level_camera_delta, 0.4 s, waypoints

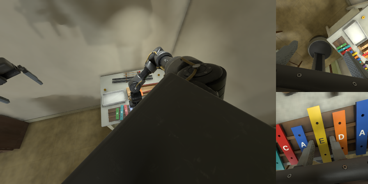R -15 779 331, 0 100 0, 97 0 24, 36. L -473 315 209, 0 100 0, 66 0 75, 110. Base. Head -49 57. Camera 818, 0 84 54, 100 0 0

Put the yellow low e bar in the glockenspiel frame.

R499513499500500500500 L500501500 B500500500 E501500
